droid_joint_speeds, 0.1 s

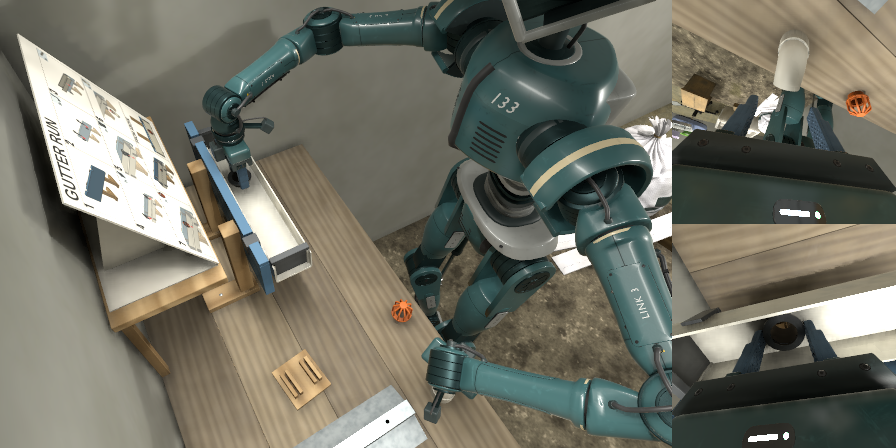R joints 77 31 -84 69 -99 85 -158, 569 -207 207, 0 1 -100, -26 96 1, 55. L joints 57 83 -95 119 -85 70 62, 213 324 124, -40 -25 -88, 53 -85 0, 70. Torso joints 503. Base. Camera 533 585 1043, -15 -58 -80, -97 24 0

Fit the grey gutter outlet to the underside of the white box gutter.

[-0.04, -0.01, -0.01, -0.02, -0.02, -0.04, -0.01, 0.59, 0.00, 0.00, 0.00, 0.00, 0.00, 0.00, 0.00, 0.37, 0.000, 0.000, 0.000, 0.00]
